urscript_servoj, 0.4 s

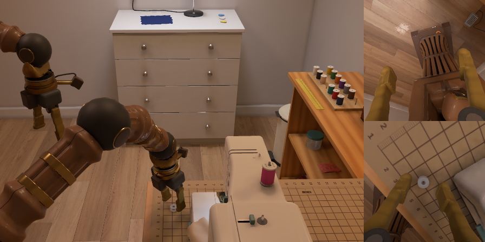R joints 122 3 18 79 -32 -37 33, 581 -158 37, 18 -1 -98, -3 -100 0, 42. L joints 158 8 49 104 -25 -68 55, 357 35 281, 0 0 -100, 0 -100 0, 100. Torso joints 275. Camera 8 -739 777, 62 60 -51, 69 -72 0
servoj([2.1254, 0.0438, 0.3212, 1.3870, -0.5566, -0.6395, 0.5712]) # right
rq_move(148) # right
servoj([2.7519, 0.1390, 0.8523, 1.8196, -0.4284, -1.1796, 0.9628]) # left
rq_move(0) # left
set_torso([0.275])

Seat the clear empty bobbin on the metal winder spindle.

servoj([2.1047, 0.0371, 0.3192, 1.3705, -0.5563, -0.6331, 0.5717]) # right
